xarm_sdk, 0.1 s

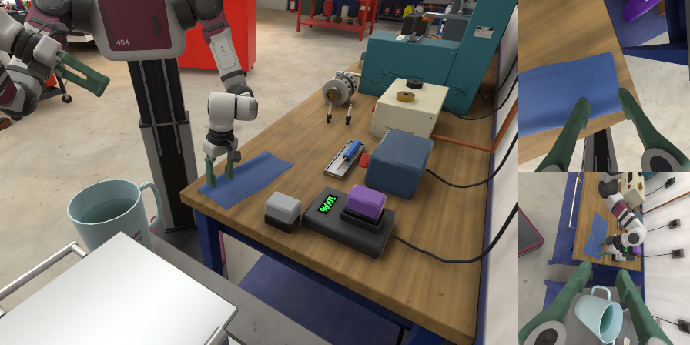R 407 -64 1208, -1 77 -63, 68 47 56, 40. L 448 187 939, 2 -9 -100, 56 -82 8, 45. Camera 1132 157 1453, -79 16 -59, 20 98 0
right.set_servo_cartesian([407.2, -63.9, 1207.6, 138.3, -32.2, 149.9])
right.set_gripper_position(340)
left.set_servo_cartesian([448.3, 186.9, 938.8, 175.1, 1.9, 34.3])
left.set_gripper_position(385)

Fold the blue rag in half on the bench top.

right.set_servo_cartesian([407.7, -63.7, 1207.5, 138.3, -32.2, 149.9])
left.set_servo_cartesian([448.1, 186.0, 932.0, 176.6, 3.3, 34.4])
